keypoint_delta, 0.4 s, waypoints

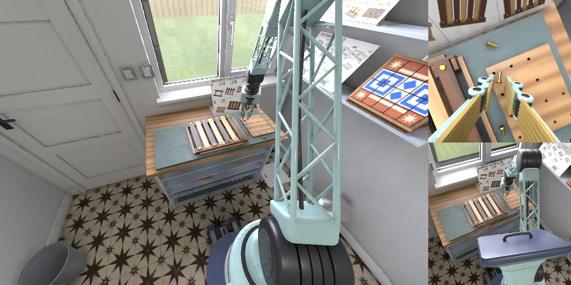R 241 661 883, 4 98 21, 98 0 -20, 24. Camera 749, 0 74 68, 100 0 0

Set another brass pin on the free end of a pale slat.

R499531500501500498501499496
